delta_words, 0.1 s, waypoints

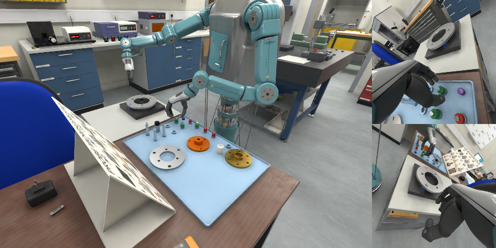R -328 412 1142, 0 100 1, 20 1 -98, 30, tips 16 16 107, 16 78 107, 6 44 74. L -31 463 814, 0 100 -1, 99 0 -13, 37, tips 15 -21 124, 24 -73 126, 6 -73 125. Base. Camera 514, 2 53 85, 100 -3 0

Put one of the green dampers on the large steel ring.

R open 1t499499500i499500500m500500499 L left 2 down 11 near 2 open 1t500500500i500500500m500500500 B499500500
